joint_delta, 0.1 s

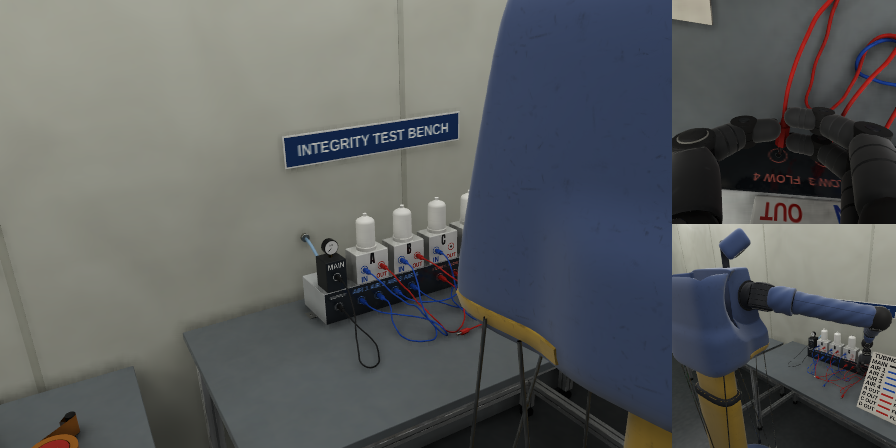R joints 67 65 -95 86 -57 -10 22, 716 -603 54, 11 0 -99, 6 100 1, 4, tips 0 -15 159, 15 10 159, -15 13 160. Torso joints 933. Base. Camera -361 719 799, 79 -52 -32, -57 -82 -6

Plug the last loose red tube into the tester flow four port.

R507479501467466519510496t500518487i500487492m500483491 B500500499
